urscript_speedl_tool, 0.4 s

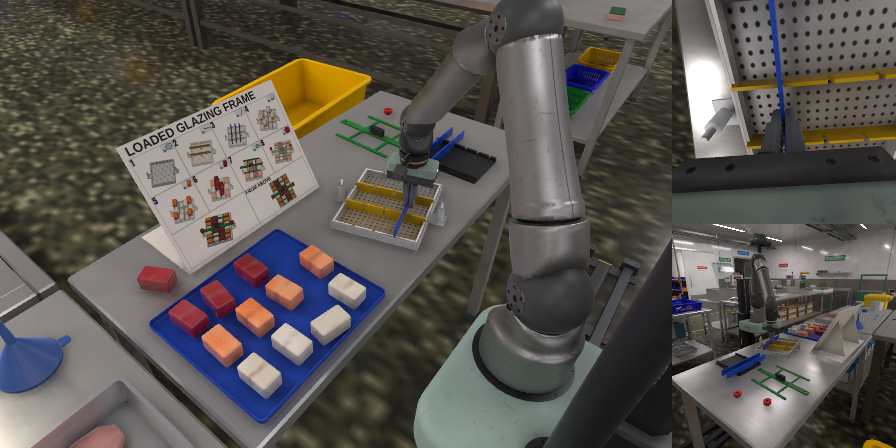R 172 710 909, 1 100 2, -92 0 38, 3. Base. Camera 749, -1 65 76, 100 1 0

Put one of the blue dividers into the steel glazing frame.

speedl(in_tool([-0.002, -0.003, 0.011, -0.01, 0.02, 0.00]), a=5)
rq_move(254)
set_base([0.000, 0.000, 0.000])
